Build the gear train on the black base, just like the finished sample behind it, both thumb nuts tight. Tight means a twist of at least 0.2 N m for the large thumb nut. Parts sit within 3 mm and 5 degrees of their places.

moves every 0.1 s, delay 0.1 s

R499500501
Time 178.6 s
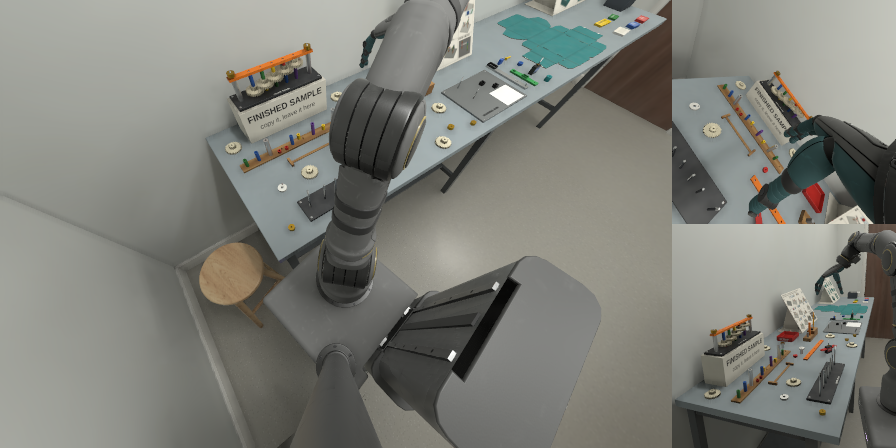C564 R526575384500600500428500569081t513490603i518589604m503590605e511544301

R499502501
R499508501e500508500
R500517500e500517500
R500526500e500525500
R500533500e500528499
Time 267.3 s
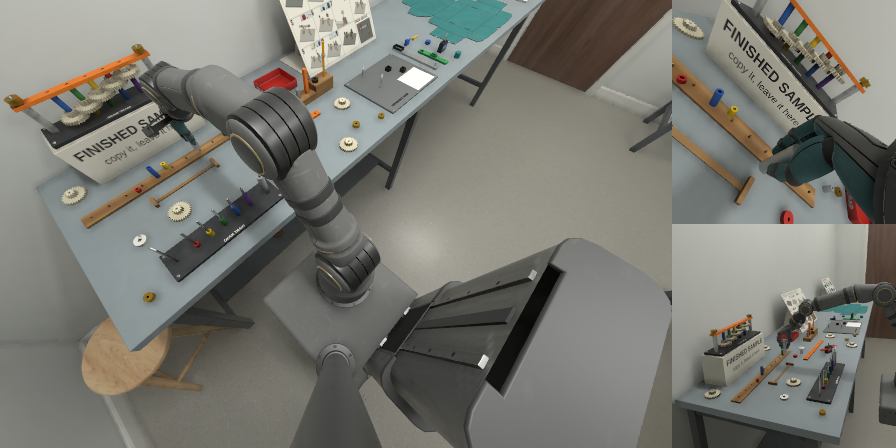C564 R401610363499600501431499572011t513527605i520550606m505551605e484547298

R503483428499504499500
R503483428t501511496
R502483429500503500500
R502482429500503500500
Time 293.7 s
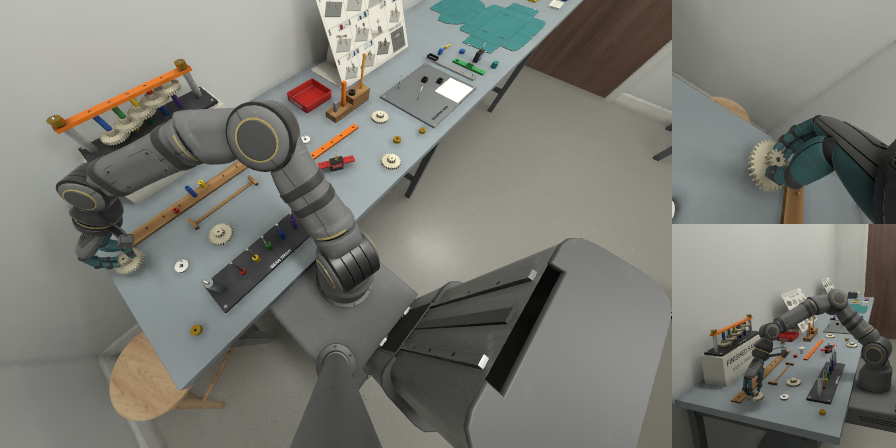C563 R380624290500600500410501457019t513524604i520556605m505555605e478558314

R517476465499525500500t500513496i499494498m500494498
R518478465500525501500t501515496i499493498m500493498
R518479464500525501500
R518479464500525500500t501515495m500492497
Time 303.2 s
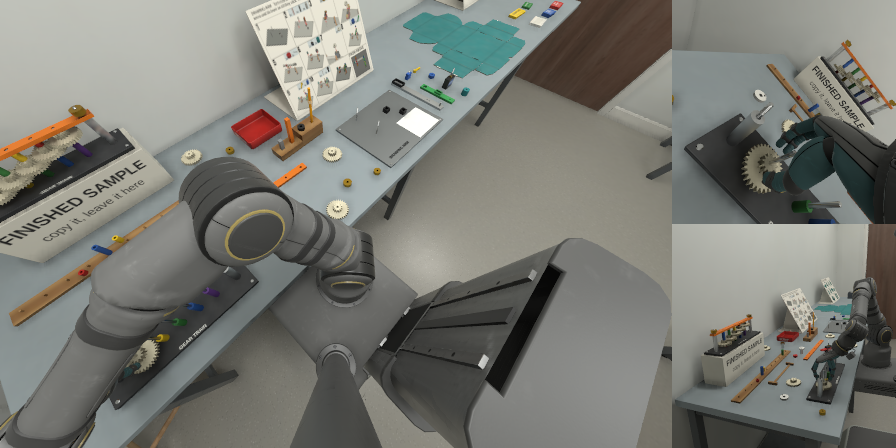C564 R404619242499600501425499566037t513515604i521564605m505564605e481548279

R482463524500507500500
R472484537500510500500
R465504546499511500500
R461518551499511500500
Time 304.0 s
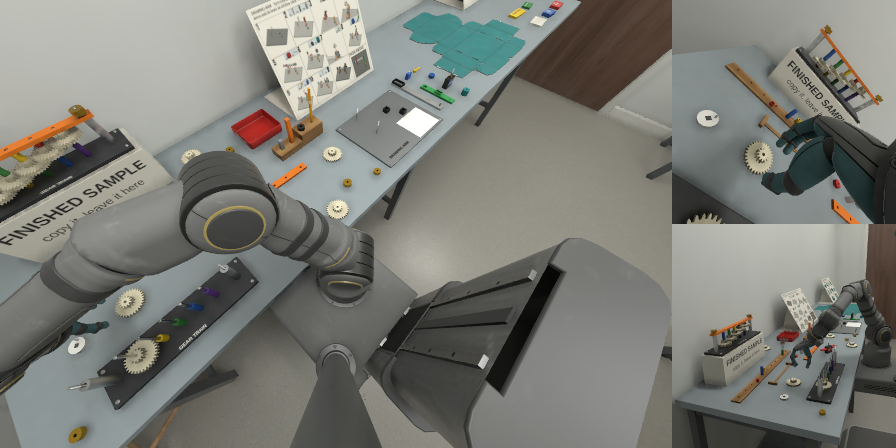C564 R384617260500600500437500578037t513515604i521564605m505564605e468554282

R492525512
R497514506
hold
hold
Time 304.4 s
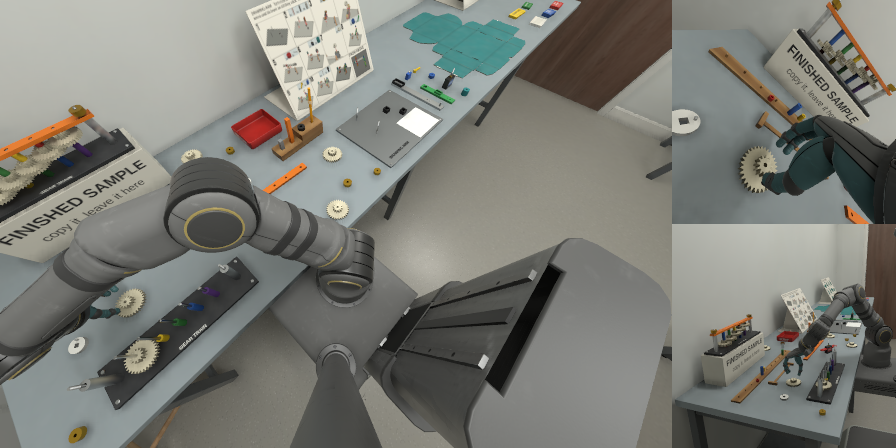C564 R384624267500600500442500581037t513515604i521564605m505564605e468556284

hold
hold
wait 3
R501506500499494500500
R501513501499489500500
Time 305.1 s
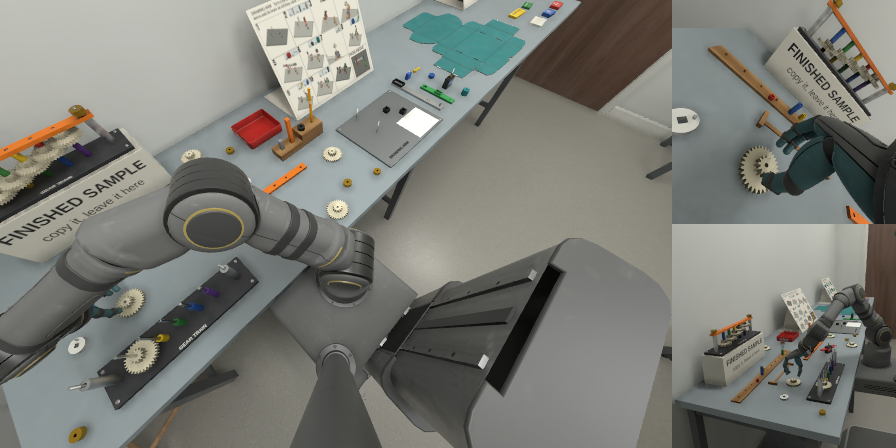C564 R384625267500600500442500581037t513515604i521564605m505564605e468556284

R501518501499484500500
R500519501500483500500
R500514501500487500500
hold
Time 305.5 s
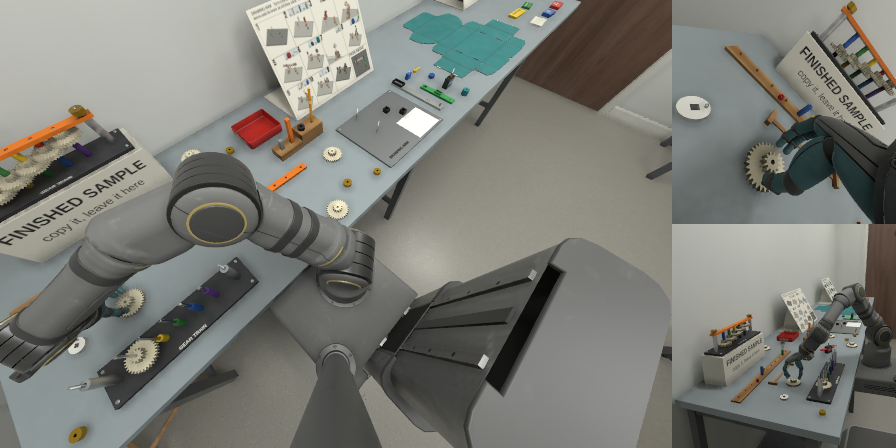C564 R384630267500600500430500571037t513515604i521564605m505564605e469555286

hold
hold
hold
Rt500503500i499497500m500497500
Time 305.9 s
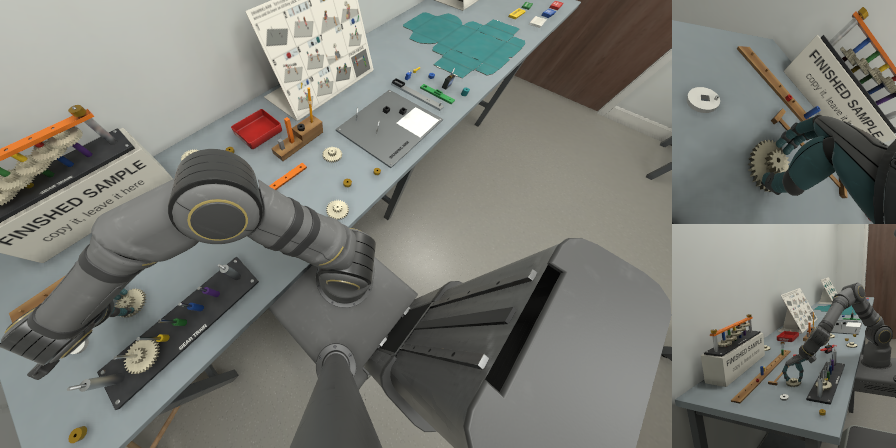C564 R384632267500600500427500568037t513515604i520564605m505564605e469555286

Rt500505500i499495500m500495500
Ri500495500
Rt500504500i500495500m500495500
Rt500503500i500495500m500495500
Rt500503500i500495500m500495500
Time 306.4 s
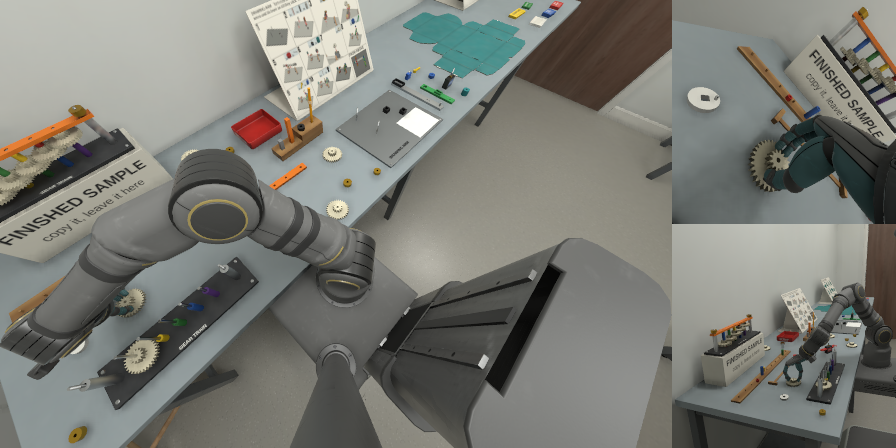C564 R384632267500600500427500568026t513520604i520558605m505558605e469555286

Rt499503500i500494500m500495500
Rt500499500i500498500m500499500
Rt500506499i499497499m500498499
Rt501513497i499496498m500496498
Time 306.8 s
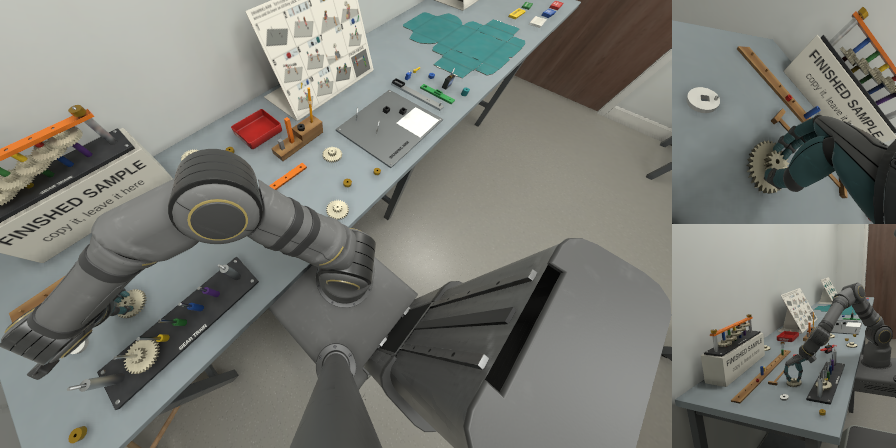C564 R384632267500600500427500568022t513520605i520554606m505555606e469555286

R501499501t501515496i499495498m500495497
R501494501t501510497m500496498
R502486500t501510497i499494498m500494498
R505472497500499500500t501509498
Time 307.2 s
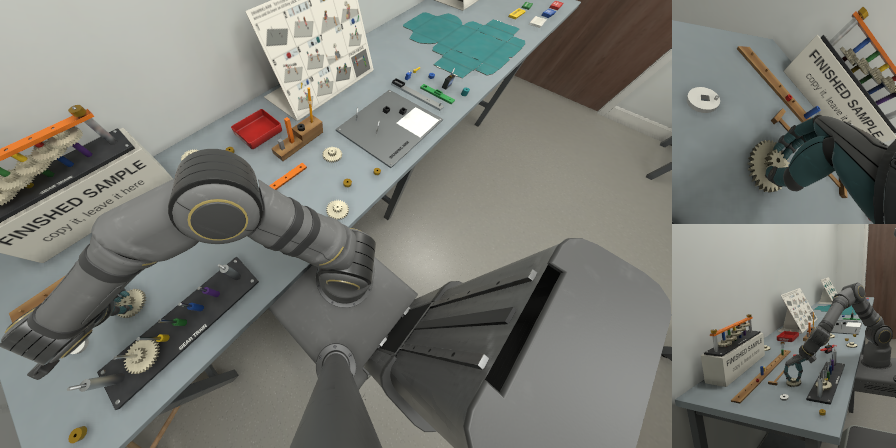C564 R384631267500600500427500568019t513523604i520555605m505555605e470554286

R511460493500498500500
R523456486500497500500
R533456480500496500500
R541459474500495500500
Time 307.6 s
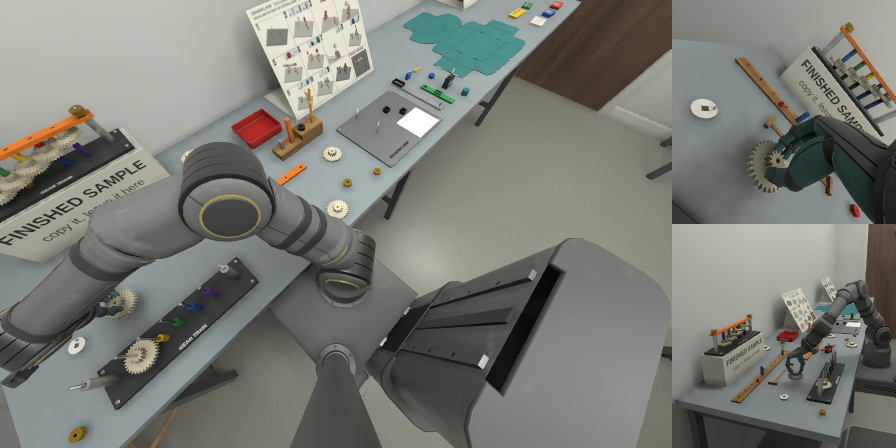C564 R388620265500600500426500567019t513522604i520554605m505554605e477549285

R544461472500496500500t500513497i499494499
R546462471500496500500t501514496i499493499m500494498
R546466472500496499500t501516495i499492498m500493497
R541480475500496499500t501515496
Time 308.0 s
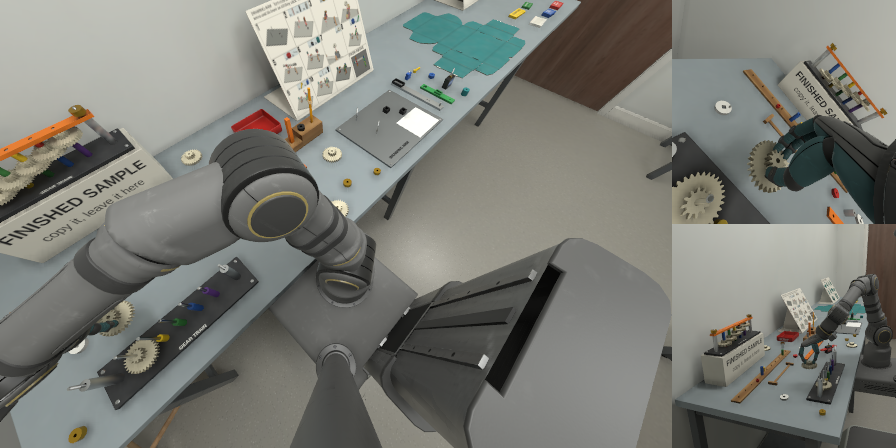C564 R398609253499600500422499562019t513523604i520554605m505554605e487544280

R534495479500496499500m500492497
R523507486
R513511492
R506509498
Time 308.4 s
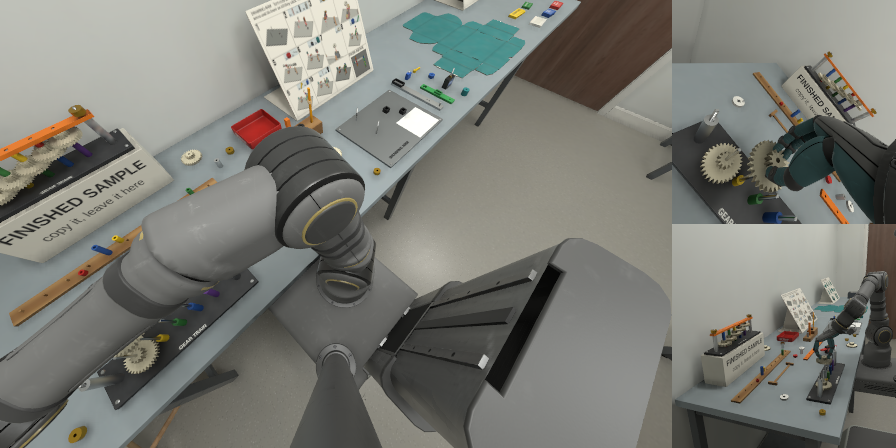C564 R408606247499600500419500559018t513523604i521553605m505554605e493543279

hold
R500502501
hold
hold
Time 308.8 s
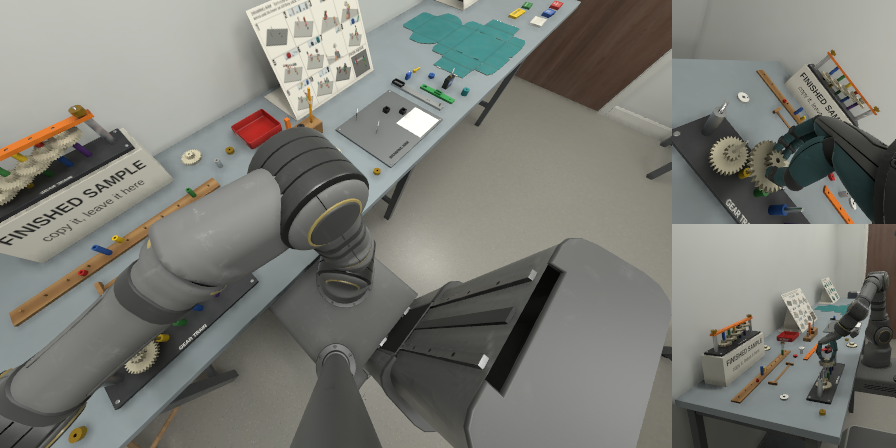C564 R409608246500600500419500559018t513523604i521553605m505554605e493543279

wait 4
R500500502
R500502503500501501500
R499504503
R499505502
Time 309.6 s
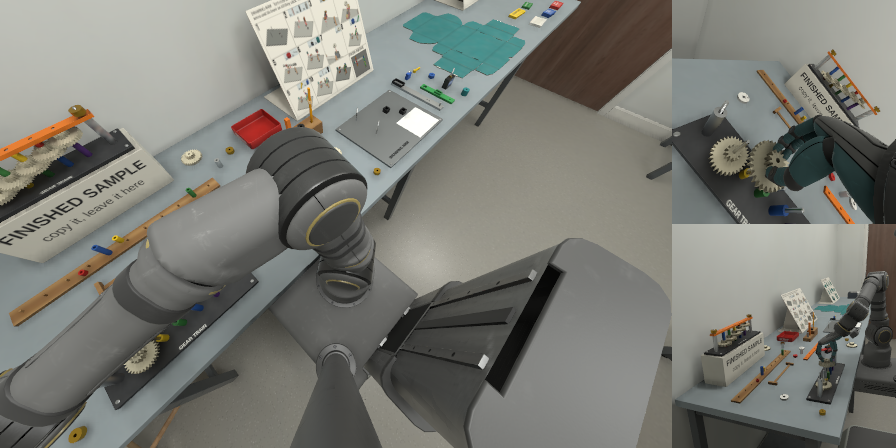C564 R409609246500600500419500559018t513523604i521553605m505554605e493543279

R499505502
R500505501
R500505501
R501506501
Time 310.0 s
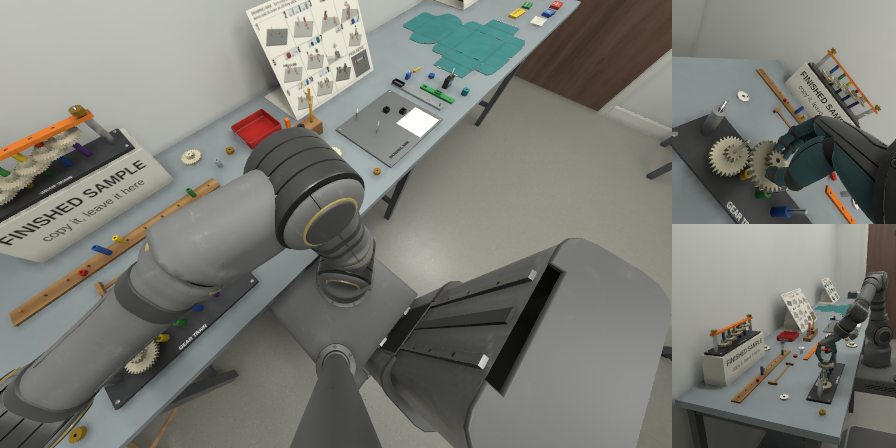C564 R409610247499600500420499560018t513523604i521553605m505554605e493543279

hold
hold
R500501501
hold
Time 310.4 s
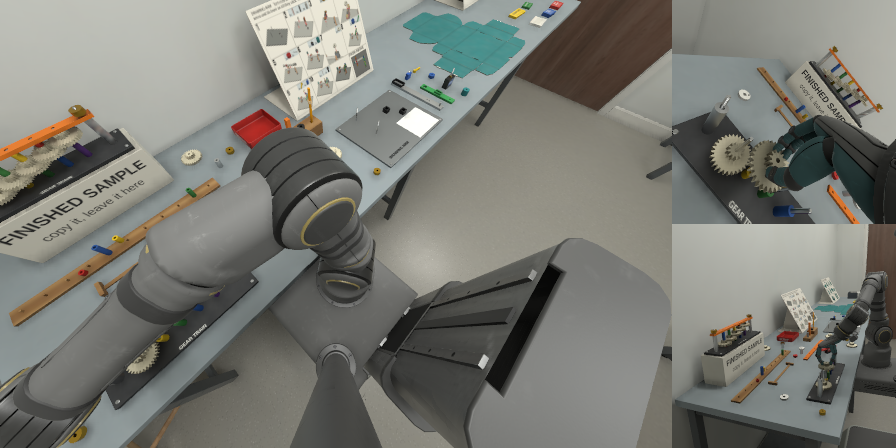C564 R409612247499600500420499560018t513523604i521553605m505554605e492543279

hold
hold
R500509502
R500518502
R500526501
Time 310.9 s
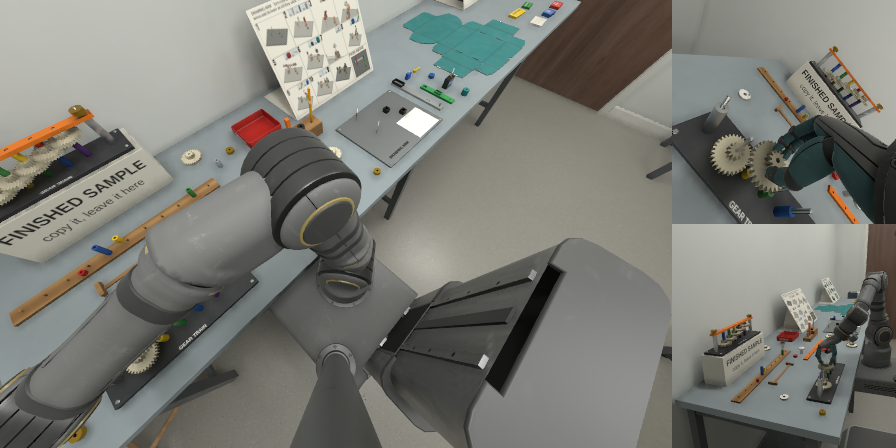C564 R409613247499600500420499560018t513523604i521553605m505554605e491543279

R500527501
R501522501
R501517501
R501513501
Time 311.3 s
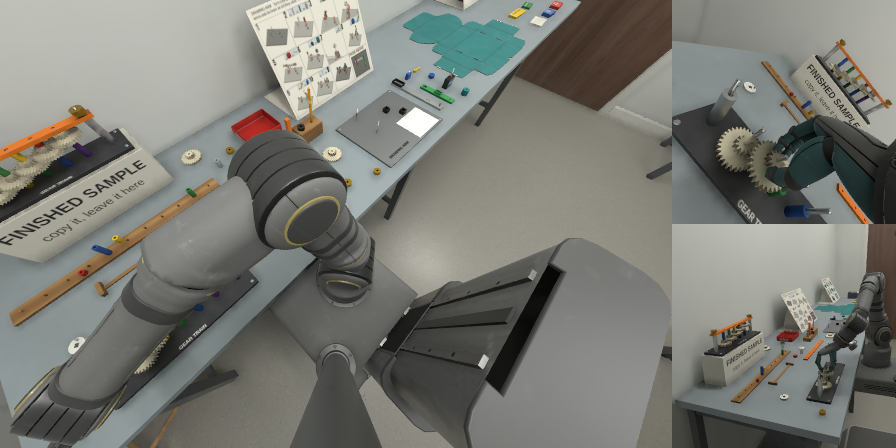C564 R409620247499600500420499560018t513523604i521553605m505553605e488544279

R500510501
R500507501
Rt502515496m500494498
hold
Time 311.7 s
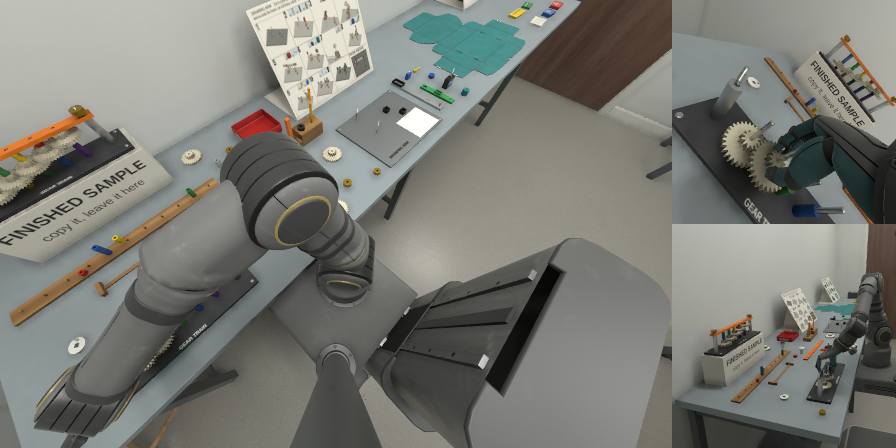C564 R409624247499600500420499560018t513523604i521553605m505553605e487545279

hold
hold
Rt501508498i499496499m500497499
R500498501t499500500i500499500m500499500
Rt500499500i500501500m500501500
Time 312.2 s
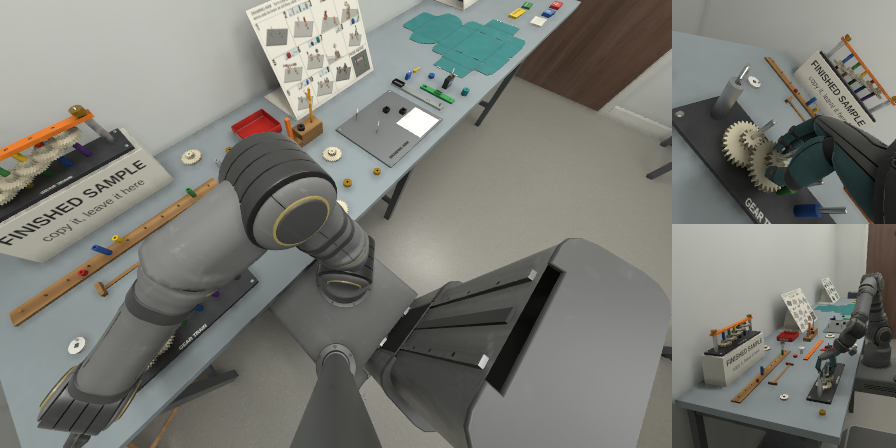C564 R409625247499600500420499560019t514523604i521554605m505554605e487545279

R500497501t500499500i500501500m500502500
Rt500499500i500502500m500502500
R500496501t500498500i500503500m500503500
R500490501t500492500i500510500m500509500
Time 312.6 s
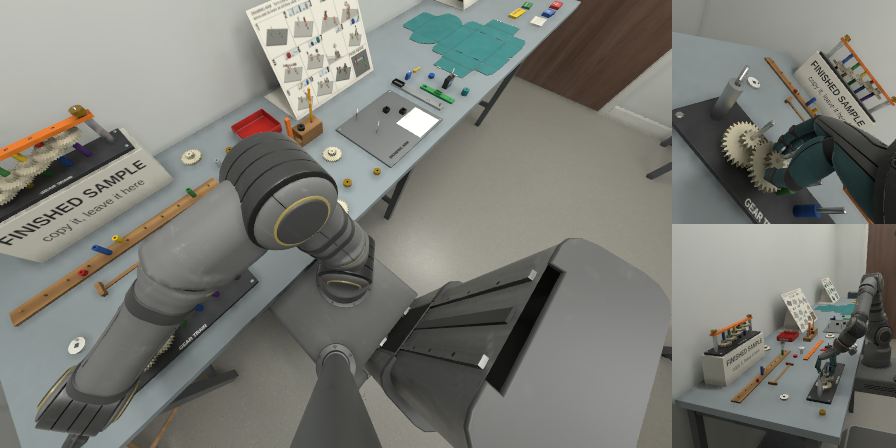C564 R409624247499600500420499560023t513520604i521556606m505556605e487545279

R500482501t500493500i499509500
R500470501t500496500i499506500m500506500
R500459504500501500500m500501500
R498450514
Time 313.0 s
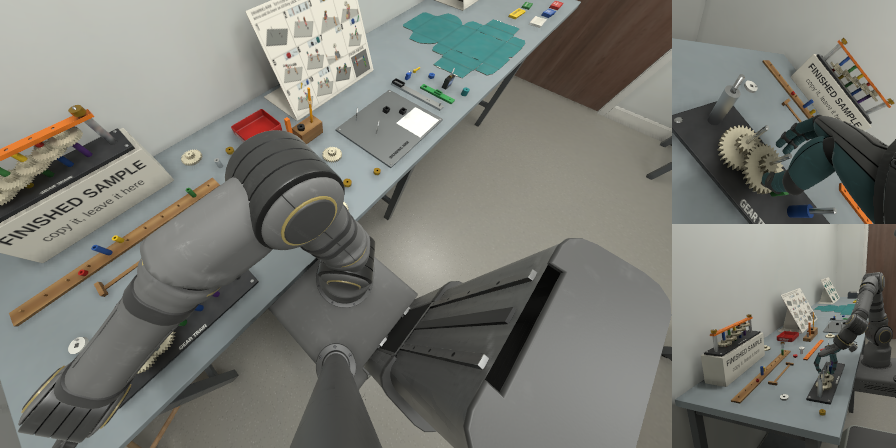C564 R409618247499600500420499560038t513514604i520565606m505565606e490544279

R496447528500502500500
R492459547
R489475563500502500500
R486490573
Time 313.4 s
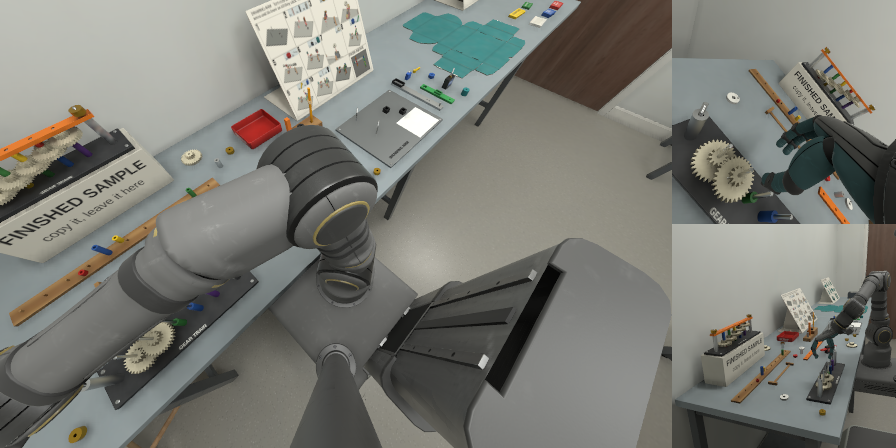C564 R407604255499600500421499561037t513514604i520565606m505564606e499542279

R486497579500502500500
R486500580500502500500
R486501581500502500500
R485501581500502500500
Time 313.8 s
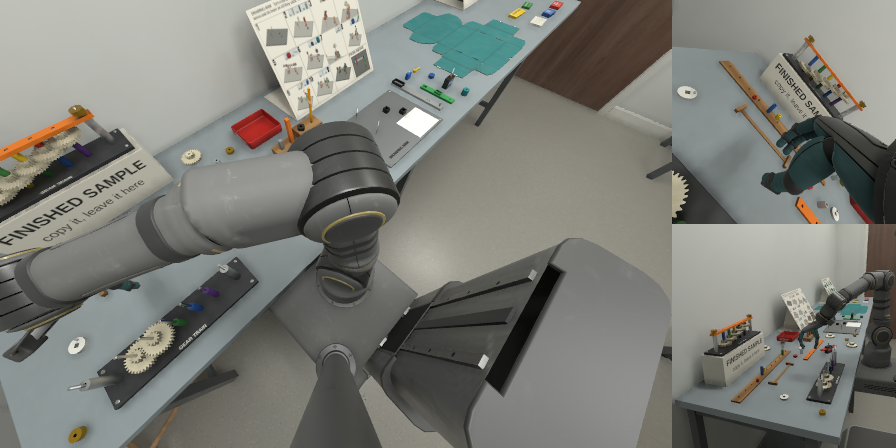C564 R403603275499600500422500562037t513514604i520565606m505564605e501542279

R485502581500502500500
R485502581500502500500
R486502581500502500500
R486502581500502500500
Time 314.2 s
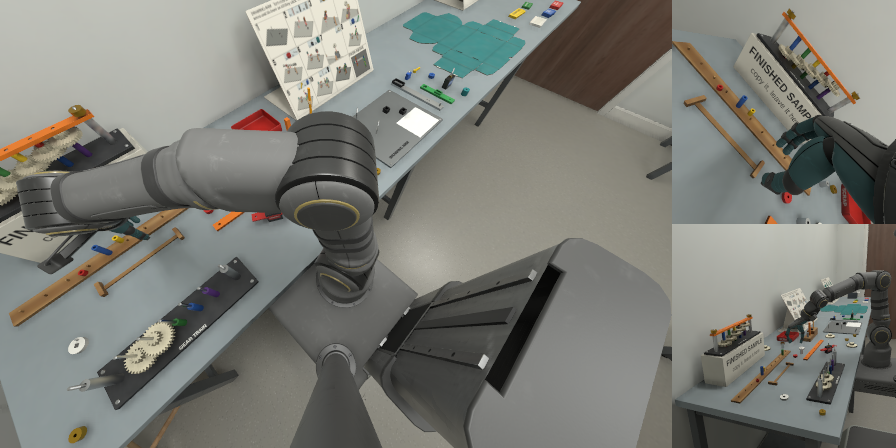C564 R397603303500600499423500564037t513514604i520565606m505564606e496543284

R486502581500502500500
R486502581501502501500
R486502581501502501500
R486502581501502501500
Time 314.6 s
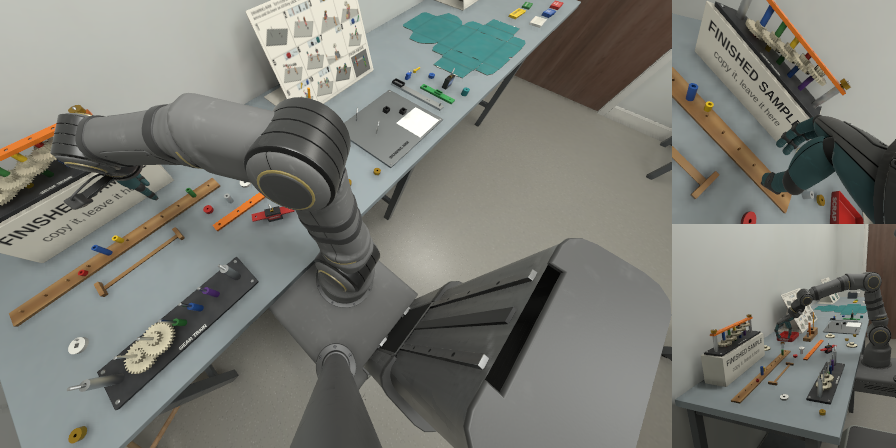C564 R393604327500600499424501565037t513514604i520565606m505564605e488545292

R486502581500503500500e473520541
R486503581
R486507580500502500500
R487519575501502501500
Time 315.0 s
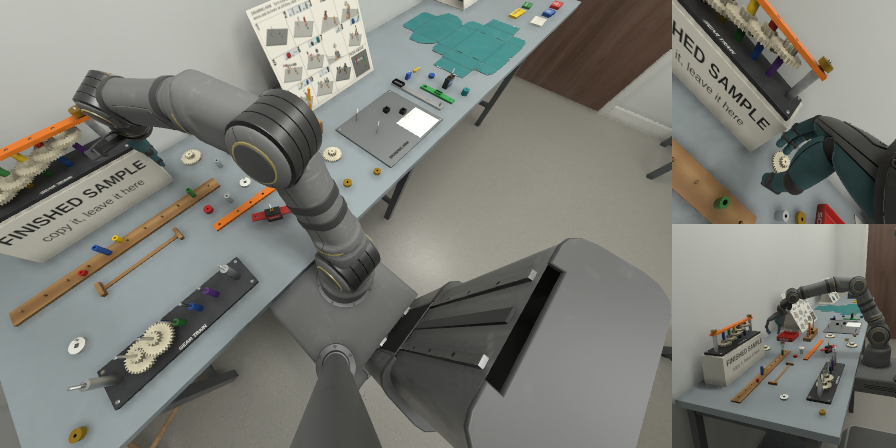C564 R389605348501600499426501567037t513514604i520565606m505564605e481550302

R488533566501502501500
R491548550501502501500
R494555533
R497547517
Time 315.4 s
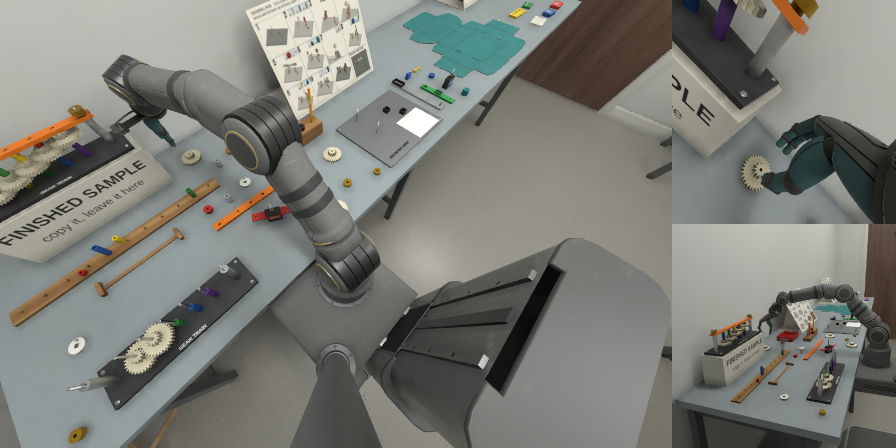C564 R384615371500600499427501569037t513514604i520565606m505564605e472562315

R499533507
R500518502500501500500
hold
hold
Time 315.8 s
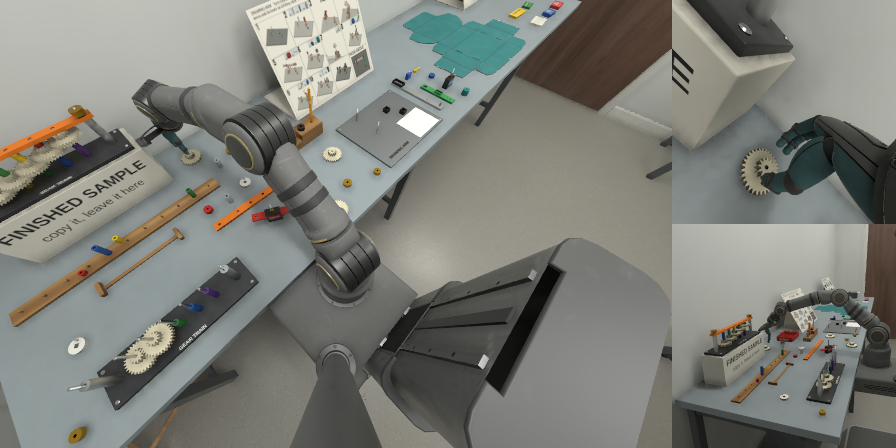C564 R384625374500600499428500569037t513514604i520565606m505564605e470564317

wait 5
R501499500
hold
hold
hold
hold
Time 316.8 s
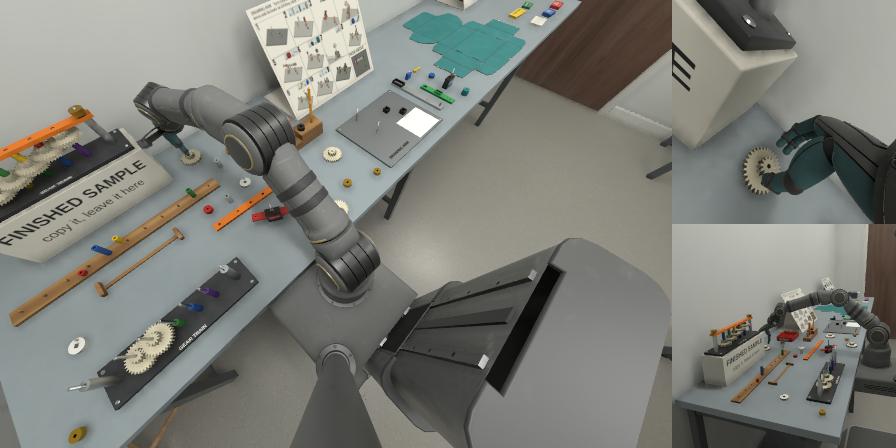C564 R384626373500600499428501569037t513514604i520565606m505564605e470564317

R500500500
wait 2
R501504501500493500500
R502508502500486500500
R503511503501482500500
R503513504501482501500
R502514502500487501500
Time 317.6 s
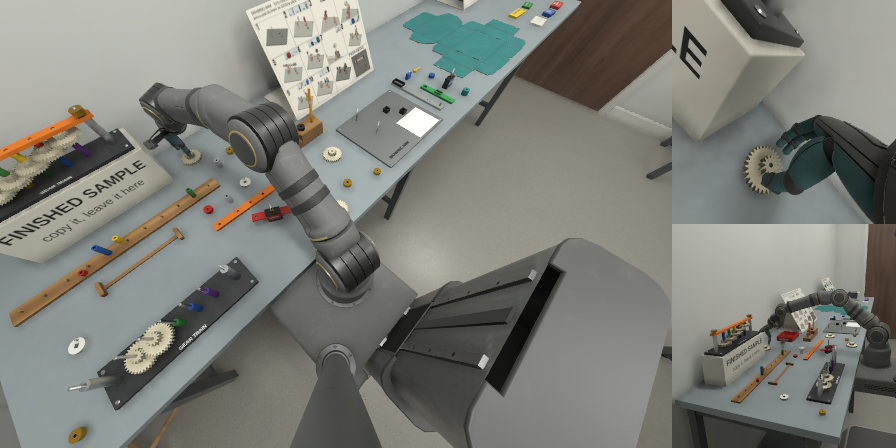C564 R384628374501600500420500559037t513514604i520565606m505564605e472565320

R501514502
hold
R500506500500499500500
hold
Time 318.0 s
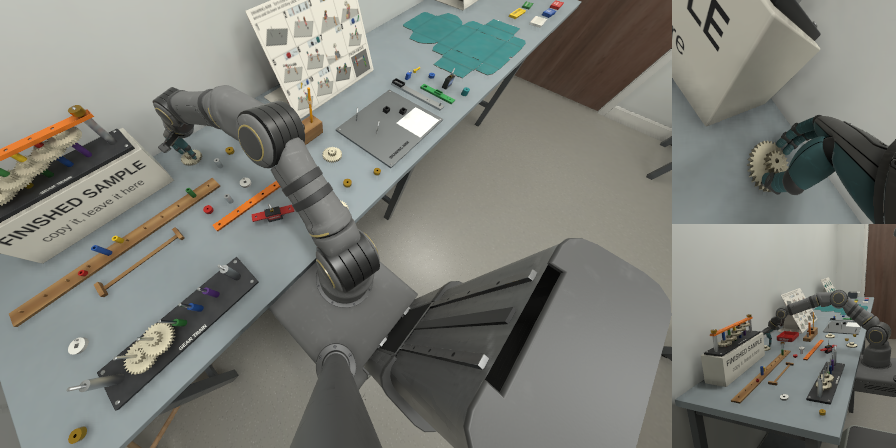C564 R384632374500600500415500552037t513514604i520565606m505564605e473567323

hold
hold
Rt500503500i500496500m500497500
Rt500505500i500494500m500495500
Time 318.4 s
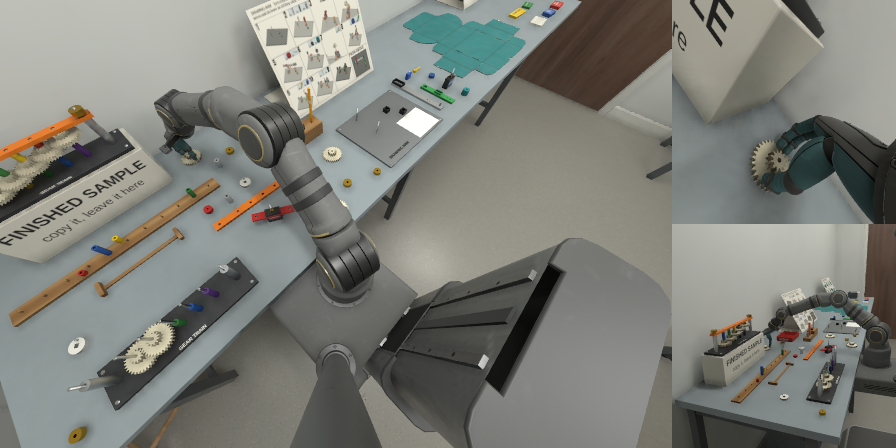C564 R384632374500600500415500552036t513515604i520564606m505563606e473567323

Ri500494500m500495500
Rt499505500i500494500m500494500
Rt499504500i500494500m500494500
Rt500504500i500494500m500494500
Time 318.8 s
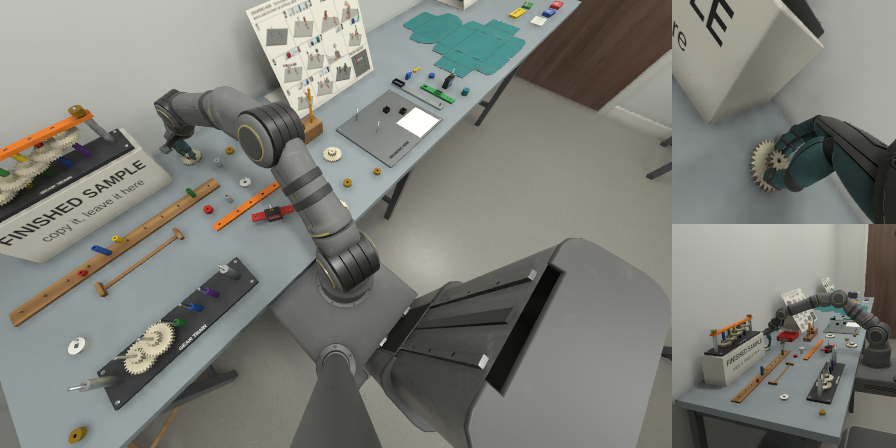C564 R384632374500600500415500552024t513520605i520556606m505557606e473567323

Rt500499500i500494500m500499500
Rt500501499i500498499m500498499
Rt501508498i499497498m500496498
Rt501515496i499495498m500493497
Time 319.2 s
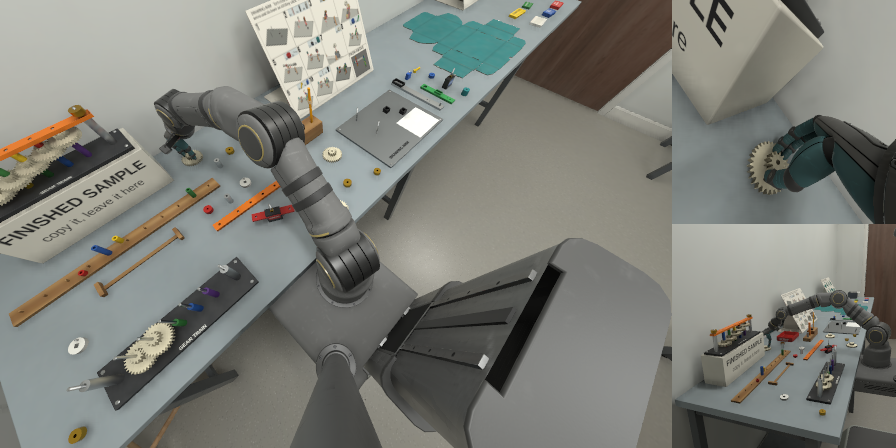C564 R384632374500600500415500552022t513520604i520553605m505555605e473567323

R501499501t501513497i499495499m500495498
R501494501m500495498
R501485500i499494498
R505469496m500494498
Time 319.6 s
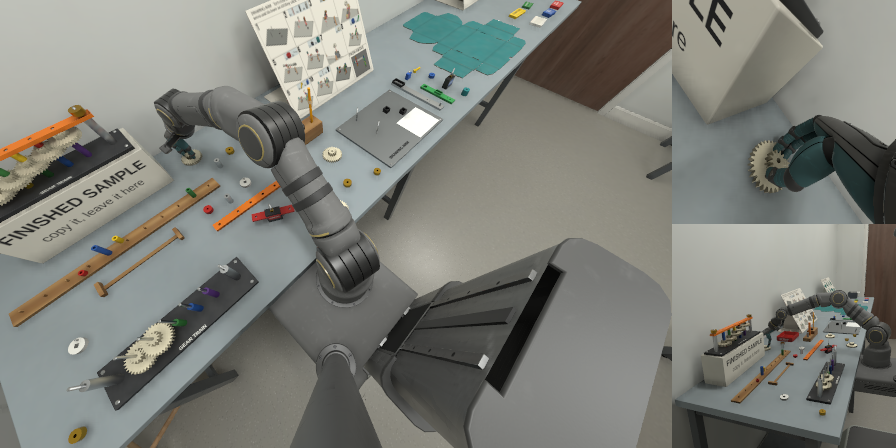C564 R385631374500600500415500552019t513522604i520553606m505554605e473567322

R511453490
R520444481500501500500t501512497
R528441473
R531443464500502500500t501514497i499493498m500494498
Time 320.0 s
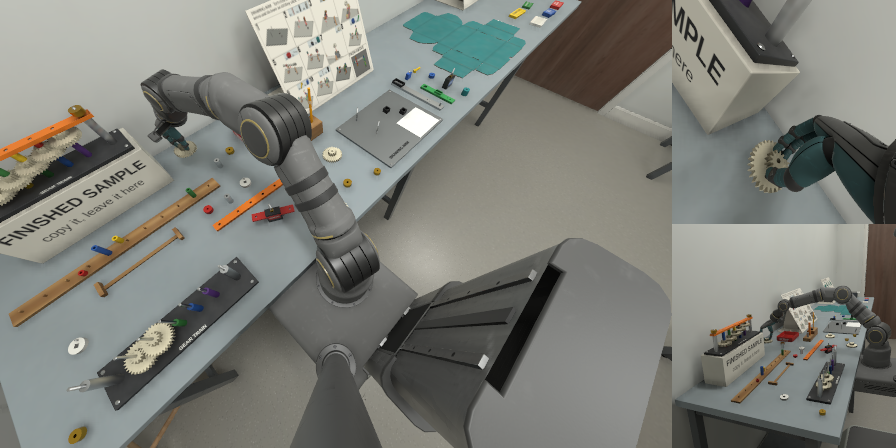C564 R389616370500600500415499553019t513522604i520553605m505554605e479558317

R530446457500502500500t501515496m500493497
R523454447t501515496i498492498
R514464438499503499500
R503476431499503499500
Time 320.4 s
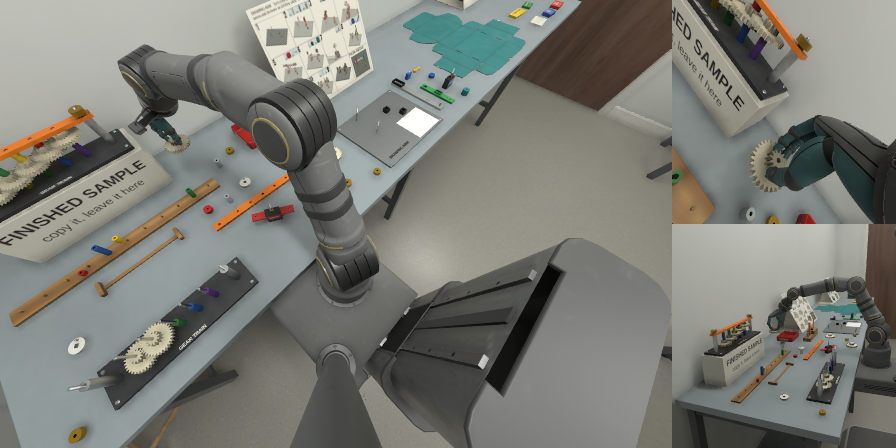C564 R397601355499600501416499554018t513523604i520553605m505554605e488548304

R493486427499503499500
R487493426
R483497426500503500500
R482499426
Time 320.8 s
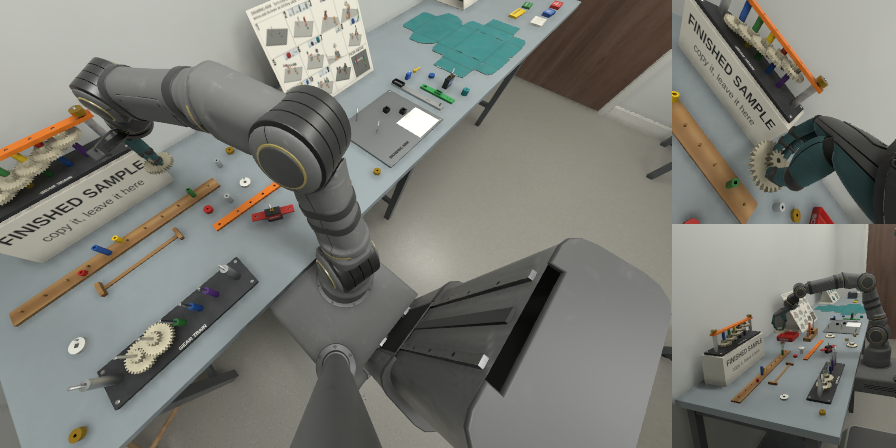C564 R394598333500600500418500557018t513523604i520553605m505554605e491544294

R481499426499503500500
R481499426
R481501428499503500500
R484509435
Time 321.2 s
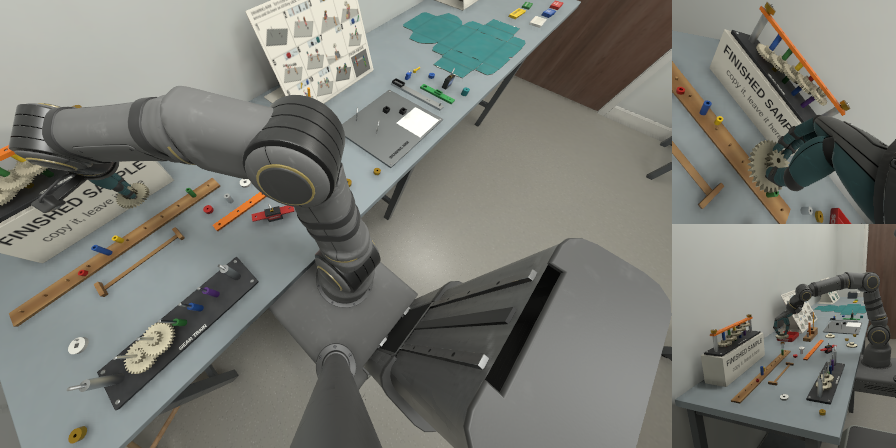C564 R388598310500600500419500559018t513523604i520553605m505554605e489544290

R487518446500502500500
R491521465
R495518481
R498512493
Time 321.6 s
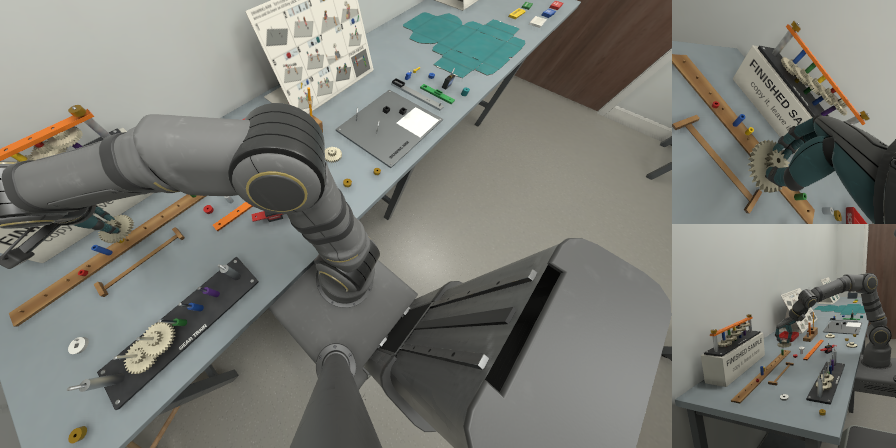C564 R385603296500600500420500561018t513523604i520553605m505554605e485545289

hold
hold
hold
hold
hold
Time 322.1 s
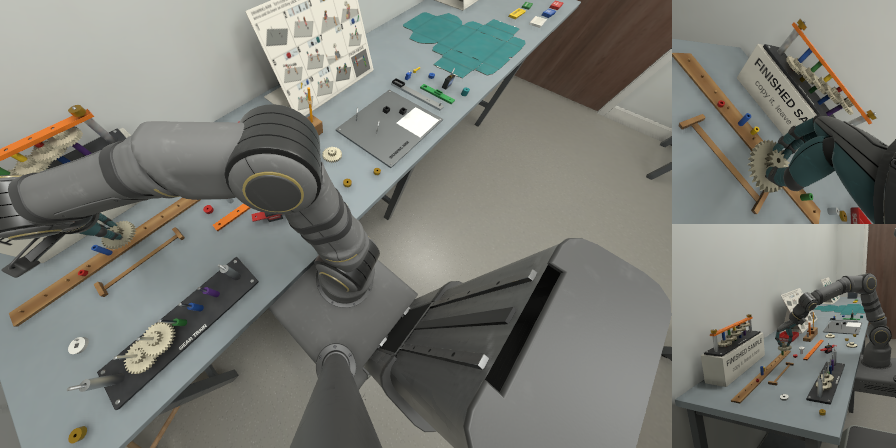C564 R385605296500600500420500561018t513523604i520553605m505554605e485546289

hold
R501499502
R501499502500501500500
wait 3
B499500500
B493501500
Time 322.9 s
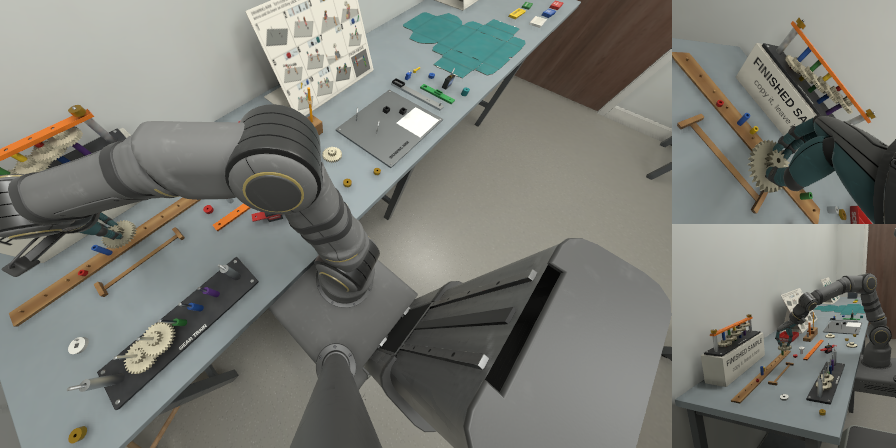C564 R385605296500600500421500561018t513523604i520553605m505554605e485545289

B480503500
B466506499
R502498498 B453508499
B444510499
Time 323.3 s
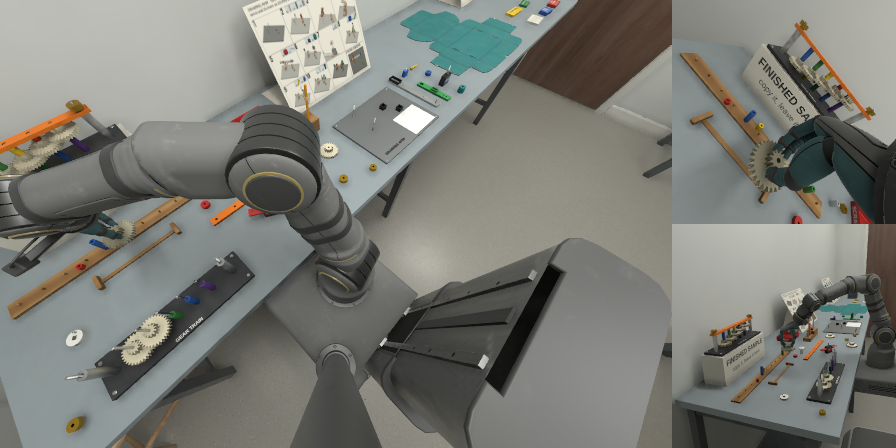C564 R385608296500600500421500562018t513523604i520553605m505554605e487548286

B439511499
B438511499
B440510499
B445509499
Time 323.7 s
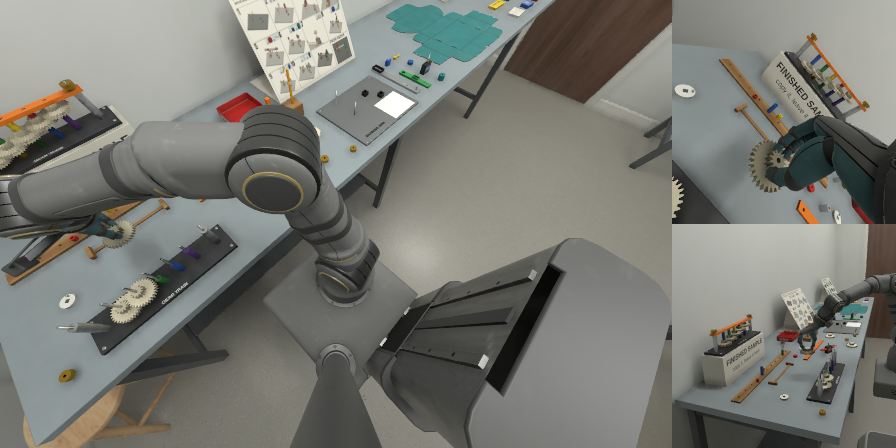C564 R391604293500600500422500562018t513523604i520553605m505554605e492545283

B454508500
B467506500
B482504500
hold
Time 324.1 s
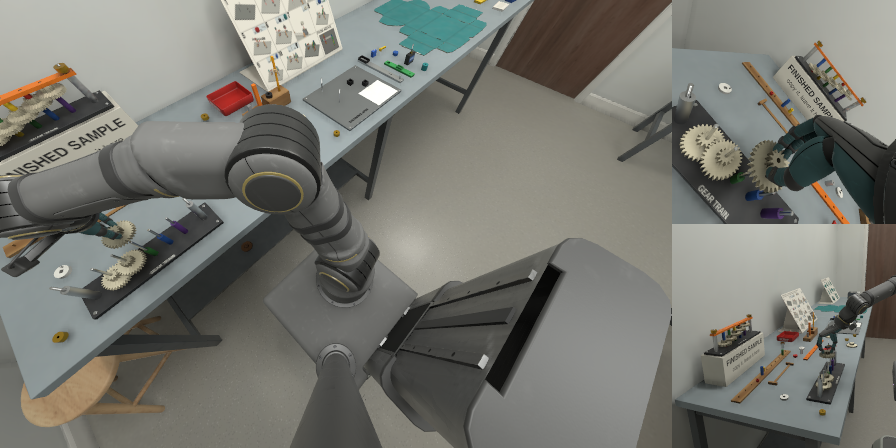C564 R385605296500600500421500561018t513523604i520553605m505554605e485546288

hold
hold
hold
hold
